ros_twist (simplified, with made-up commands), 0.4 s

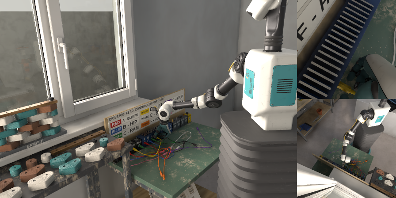R 442 -521 31, 53 21 -82, -56 -64 -53, 15, tips 17 25 106, 17 67 108, 7 43 70, -10 42 61, -22 40 55. Base. Camera 470 944 783, 1 -95 -30, -100 0 -4

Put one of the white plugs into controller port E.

twist: {linear: {x: -0.009, y: -0.002, z: 0.012}, angular: {x: 0.00, y: 0.00, z: 0.00}}
gripper: {position: 0.011}
thumb: {thumb_x: 0.000, thumb_y: 0.000, thumb_z: 0.000}
index: {index_x: -0.001, index_y: -0.003, index_z: 0.000}
middle: {middle_x: -0.001, middle_y: 0.001, middle_z: 0.004}
ring: {ring_x: 0.000, ring_y: -0.002, ring_z: 0.010}
little: {little_x: 0.002, little_y: -0.003, little_z: 0.008}
cmd_vel: {linear: {x: 0.000, y: 0.000}, angular: {z: 0.000}}
